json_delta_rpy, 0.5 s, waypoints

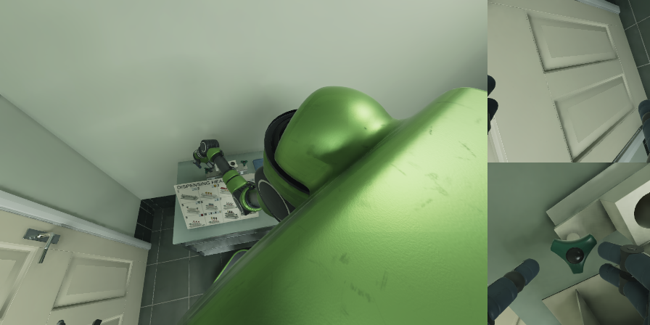R 607 -347 144, 0 0 -100, -92 -40 0, 54, tips 0 -36 145, 12 35 146, -12 36 147. L 427 422 184, 68 18 -71, -68 -18 -71, 126, tips 0 75 145, 12 -74 147, -12 -74 147. Base. Head -52 55. Camera 78 -57 994, 35 -45 -82, -79 -61 0

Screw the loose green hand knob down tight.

{"right": {"position": {"x": -3.0, "y": 0.6, "z": 0.2}, "rotation": {"roll": 0.2, "pitch": 0.0, "yaw": 35.7}, "thumb": {"thumb_x": 0.0, "thumb_y": -0.5, "thumb_z": -0.4}, "index": {"index_x": 0.0, "index_y": 0.4, "index_z": 0.0}, "middle": {"middle_x": 0.0, "middle_y": -0.1, "middle_z": 0.1}}, "left": {"position": {"x": 0.0, "y": -0.2, "z": 0.0}}, "head": {"pan": 0.1, "tilt": 0.0}}
